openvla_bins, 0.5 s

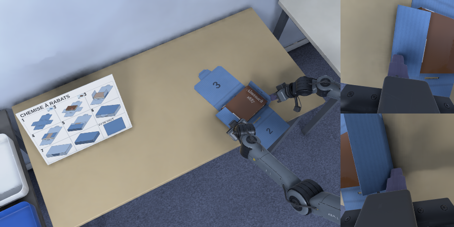R 483 -74 1679, -49 21 84, 72 -44 53, 0. L 296 67 1611, -4 -4 100, 72 -69 1, 0. Base. Camera 1520, 0 -43 -90

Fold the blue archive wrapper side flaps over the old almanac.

124 131 127 122 121 130 0 132 125 130 133 134 125 0 128 128 128
